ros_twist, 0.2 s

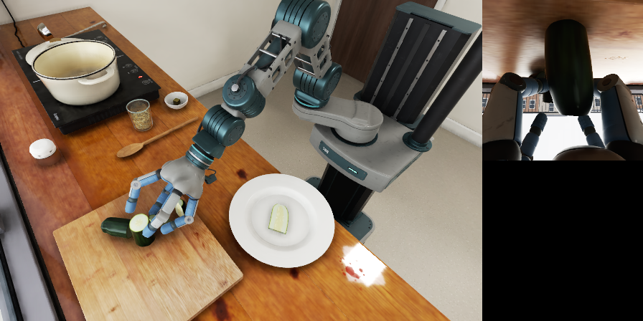R 756 -72 89, 80 4 -60, 39 73 56, 71, tips 0 -38 157, 36 0 158, 0 51 158, -51 0 158. Camera 820 282 646, -44 -49 -75, -77 64 4

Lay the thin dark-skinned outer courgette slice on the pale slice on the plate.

twist: {linear: {x: -0.007, y: 0.000, z: 0.123}, angular: {x: 0.00, y: 0.00, z: 0.00}}
gripper: {position: 0.068}
thumb: {thumb_x: 0.000, thumb_y: 0.000, thumb_z: 0.000}
index: {index_x: 0.000, index_y: 0.000, index_z: 0.000}
middle: {middle_x: 0.000, middle_y: 0.000, middle_z: 0.000}
ring: {ring_x: 0.000, ring_y: 0.000, ring_z: 0.000}
